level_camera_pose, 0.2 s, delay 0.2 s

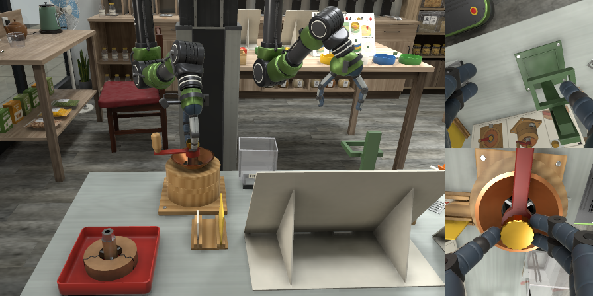R -76 434 959, 0 100 0, -20 0 98, 31, tips 0 -28 146, 12 21 147, -12 21 147. L 356 357 1078, -1 100 0, 94 1 -35, 92, tips 0 55 146, 12 -54 147, -12 -54 147. Base. Camera 1356, 1 43 90, 100 -1 0
R481609490500600500480500598031t500500500i500500500m500500500 L589589520499600500594501465092t500500500i500500500m500500500 B500500500

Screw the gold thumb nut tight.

R481608489500600500499500600014t500512497i500490497m500492498 L589589519499600500594501465092
